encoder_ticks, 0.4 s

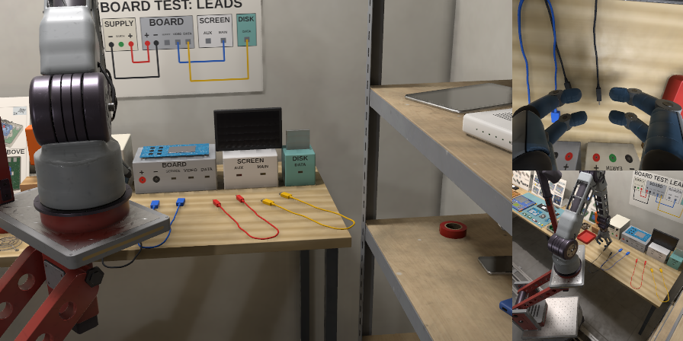R joints -54 40 130 0 11 -89, 463 330 887, 0 0 -100, -79 61 0, 35, tips 18 -28 131, 18 23 131, -18 23 131, -18 -23 131. Torso joints 518. Base. Camera -304 -957 1437, 68 66 -33, 69 -72 -3
1439,2499,3522,2053,2175,1033,35,18,-28,131,18,23,131,-18,23,131,-18,-23,131,518,0,0,2048

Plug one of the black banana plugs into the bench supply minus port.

1437,2541,3517,2059,2132,1007,24,18,-21,131,18,19,131,-18,19,131,-18,-19,131,518,0,0,2048
